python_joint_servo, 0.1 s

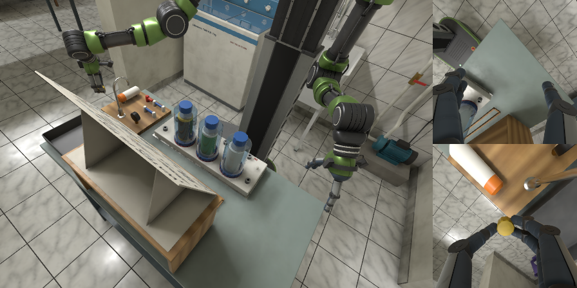R joints 31 35 49 -38 -92 -82, 531 -569 125, -3 5 -100, 63 78 2, 19, tips 0 -19 145, 12 18 146, -12 16 146. L joints 24 -13 123 -10 -72 -165, 400 382 196, 0 0 -100, 77 64 0, 126, tips 0 75 145, 12 -73 147, -12 -73 147. Torso joints 767. Base. Camera 907 275 750, -57 -32 -76, -60 79 12
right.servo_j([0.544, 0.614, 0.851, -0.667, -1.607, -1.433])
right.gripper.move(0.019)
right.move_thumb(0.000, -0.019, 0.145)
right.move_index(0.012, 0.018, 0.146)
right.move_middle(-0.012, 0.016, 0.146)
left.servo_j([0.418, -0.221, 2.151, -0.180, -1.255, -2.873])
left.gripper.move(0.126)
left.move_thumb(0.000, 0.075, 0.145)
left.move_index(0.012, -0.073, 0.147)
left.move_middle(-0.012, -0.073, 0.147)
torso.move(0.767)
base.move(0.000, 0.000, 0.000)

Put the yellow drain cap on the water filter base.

right.servo_j([0.545, 0.621, 0.825, -0.667, -1.590, -1.422])
right.gripper.move(0.005)
right.move_thumb(0.000, -0.013, 0.143)
right.move_index(0.012, 0.012, 0.144)
right.move_middle(-0.012, 0.011, 0.145)
left.servo_j([0.416, -0.225, 2.139, -0.183, -1.240, -2.869])
left.move_thumb(0.000, 0.074, 0.145)
torso.move(0.783)
